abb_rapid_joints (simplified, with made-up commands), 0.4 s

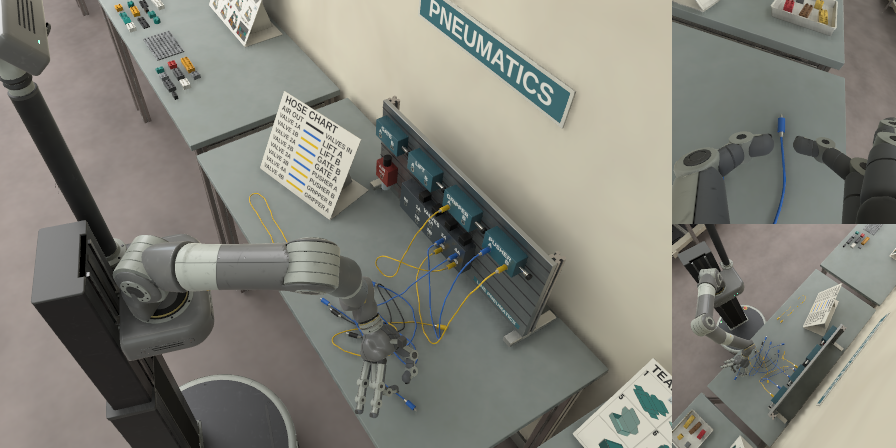R joints 30 68 29 110 84 -78 79, 591 -213 56, 27 -68 -69, -87 -48 13, 22, tips 0 -24 158, 30 122 159, 0 21 160, -30 124 157. Torso joints 953. Base. Camera 299 -835 1515, 14 63 -76, 97 -24 -2
MoveAbsJ [29.5,67.7,28.6,109.6,84.4,-77.8,78.8], v10, fine, tool0;
g_MoveTo 22.4;
Set_thumb [0.0,-24.3,157.5];
Set_index [30.3,122.1,159.4];
Set_middle [0.0,21.5,159.7];
Set_ring [-30.3,124.4,156.9];
Set_torso [953.4];
Set_base [0.0,0.0,0.0];

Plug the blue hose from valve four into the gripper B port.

MoveAbsJ [29.8,71.9,26.7,104.2,82.4,-75.8,76.8], v100, fine, tool0;
g_MoveTo 22.9;
Set_thumb [0.0,-23.8,158.2];
Set_index [30.3,125.4,156.1];
Set_middle [0.0,21.8,159.9];
Set_ring [-30.3,124.2,157.2];
